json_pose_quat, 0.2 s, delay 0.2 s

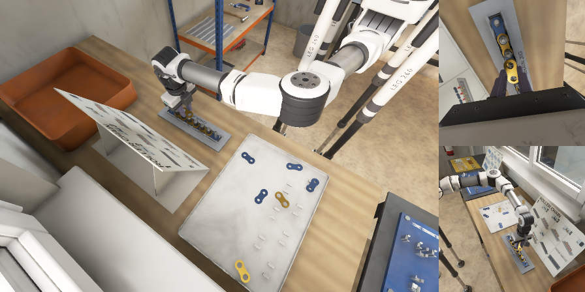R 592 -414 887, -12 1 -99, -99 8 12, 23. Base. Camera 928 -23 1473, -42 -30 -86, -58 81 0
{"arm": {"position": [0.592, -0.414, 0.887], "rotation": [0.043, 0.678, -0.732, -0.046], "gripper": 0.023}, "base": [0.000, 0.000, 0.000]}

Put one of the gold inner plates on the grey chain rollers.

{"arm": {"position": [0.586, -0.457, 0.874], "rotation": [0.053, 0.704, -0.707, -0.048], "gripper": 0.000}}
